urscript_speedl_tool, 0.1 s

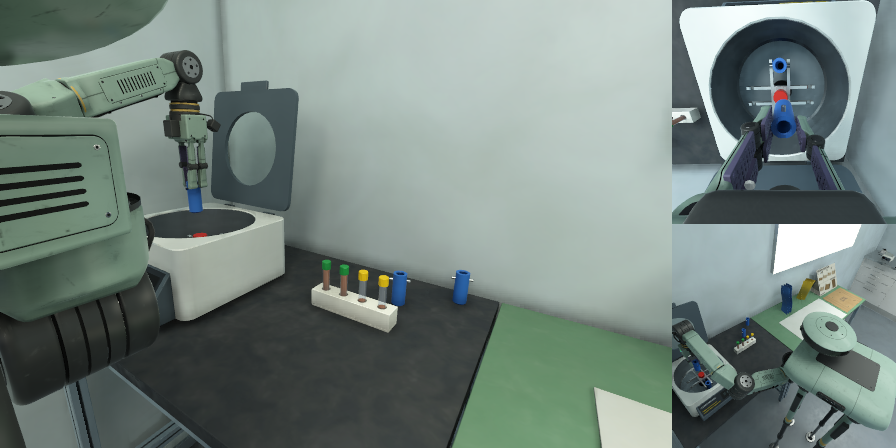R -343 124 797, 1 100 0, -82 1 58, 29. Base. Camera 385, 1 27 96, 100 -2 0

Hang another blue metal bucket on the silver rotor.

speedl(in_tool([0.013, 0.139, 0.034, 0.00, 0.01, -0.14]), a=5)
rq_move(255)
set_base([0.000, 0.000, 0.00])
